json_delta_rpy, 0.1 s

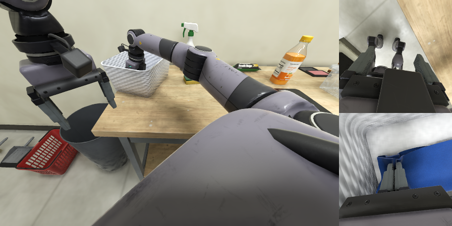R 661 -313 45, 25 12 -96, 45 -89 1, 6. L 399 -60 162, 0 0 -100, 0 -100 0, 94. Camera 119 -56 351, 53 -50 -68, -68 -73 0

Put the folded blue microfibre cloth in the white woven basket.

{"right": {"position": {"x": -0.2, "y": 1.4, "z": -2.0}, "rotation": {"roll": -0.1, "pitch": 0.4, "yaw": 0.0}}, "left": {"position": {"x": 0.0, "y": 0.1, "z": 0.0}}}
